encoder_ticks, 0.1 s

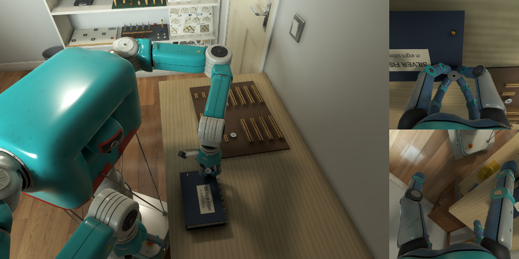R joints 67 68 -53 137 94 -97 54, 321 -241 900, -1 -2 -100, 88 48 -2, 126, tips 0 -72 123, 94 0 110, 0 72 123, -95 0 110. L joints 83 39 -79 105 85 -83 65, 415 89 823, 0 0 -100, -95 32 0, 19, tips 0 16 123, 17 0 122, 0 -16 123, -16 0 123. Torso joints 362. Base. Camera 526 -369 1549, -22 64 -74, 94 33 0
2816,2827,1447,3608,3115,947,2660,126,0,-72,123,94,0,110,0,72,123,-95,0,110,2997,2487,1153,3243,3019,1106,2785,19,0,16,123,17,0,122,0,-16,123,-16,0,123,362,0,0,2048

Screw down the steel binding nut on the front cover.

2814,2827,1446,3609,3113,948,2660,126,0,-71,123,96,0,108,0,72,124,-97,0,108,3005,2486,1142,3242,3024,1114,2451,5,0,6,117,4,0,116,0,-1,116,1,0,115,363,0,0,2048
